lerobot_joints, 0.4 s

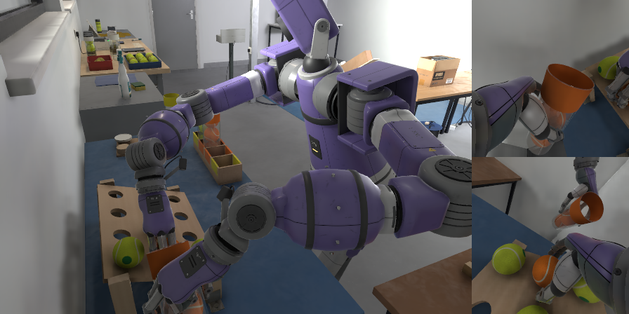R joints 99 3 -82 60 95 -57 -35, 539 147 135, 0 0 -100, 8 100 0, 78, tips 14 0 124, 24 93 126, 6 93 126, -10 40 66. L joints 102 73 -84 100 70 -51 40, 551 341 189, 1 -15 -99, -100 -8 0, 67, tips 15 -6 124, 23 -88 126, 6 -88 125, -10 -43 55. Torso joints 454. Base. Camera 618 724 668, -35 -81 -46, -92 39 0
{"right_j1.pos": 98.8, "right_j2.pos": 3.4, "right_j3.pos": -82.4, "right_j4.pos": 60.3, "right_j5.pos": 94.6, "right_j6.pos": -56.7, "right_j7.pos": -35.4, "right_grip.pos": 82, "right_thumb_x.pos": 14.5, "right_thumb_y.pos": -0.4, "right_thumb_z.pos": 124.3, "right_index_x.pos": 24.1, "right_index_y.pos": 93.0, "right_index_z.pos": 125.6, "right_middle_x.pos": 6.4, "right_middle_y.pos": 93.2, "right_middle_z.pos": 125.6, "right_ring_x.pos": -9.7, "right_ring_y.pos": 39.9, "right_ring_z.pos": 65.8, "left_j1.pos": 101.9, "left_j2.pos": 73.2, "left_j3.pos": -83.5, "left_j4.pos": 100.4, "left_j5.pos": 70.2, "left_j6.pos": -50.9, "left_j7.pos": 40.4, "left_grip.pos": 70, "left_thumb_x.pos": 15.2, "left_thumb_y.pos": -6.0, "left_thumb_z.pos": 124.4, "left_index_x.pos": 23.4, "left_index_y.pos": -87.8, "left_index_z.pos": 125.7, "left_middle_x.pos": 6.5, "left_middle_y.pos": -88.4, "left_middle_z.pos": 125.1, "left_ring_x.pos": -9.9, "left_ring_y.pos": -43.2, "left_ring_z.pos": 55.3, "t1.pos": 454.0, "forward.pos": 0.0, "left.pos": 0.0, "turn_left.pos": 0.0}

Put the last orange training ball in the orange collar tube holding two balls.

{"right_j1.pos": 98.6, "right_j2.pos": 3.4, "right_j3.pos": -82.5, "right_j4.pos": 60.3, "right_j5.pos": 94.4, "right_j6.pos": -56.5, "right_j7.pos": -35.5, "right_grip.pos": 69, "right_thumb_x.pos": 15.5, "right_thumb_y.pos": 8.7, "right_thumb_z.pos": 124.3, "right_index_x.pos": 24.1, "right_index_y.pos": 86.0, "right_index_z.pos": 125.6, "right_middle_x.pos": 6.3, "right_middle_y.pos": 85.2, "right_middle_z.pos": 125.6, "right_ring_x.pos": -10.3, "right_ring_y.pos": 40.1, "right_ring_z.pos": 65.0, "left_j1.pos": 102.0, "left_j2.pos": 73.2, "left_j3.pos": -83.5, "left_j4.pos": 100.4, "left_j5.pos": 70.2, "left_j6.pos": -51.0, "left_j7.pos": 40.5, "left_grip.pos": 54, "left_thumb_x.pos": 15.8, "left_thumb_y.pos": -36.0, "left_thumb_z.pos": 120.4, "left_index_x.pos": 22.6, "left_index_y.pos": -73.6, "left_index_z.pos": 125.5, "left_middle_x.pos": 5.9, "left_middle_y.pos": -72.2, "left_middle_z.pos": 122.2, "left_ring_x.pos": -9.9, "left_ring_y.pos": -43.2, "left_ring_z.pos": 55.3, "t1.pos": 454.1, "forward.pos": 0.1, "left.pos": 0.1, "turn_left.pos": 0.0}
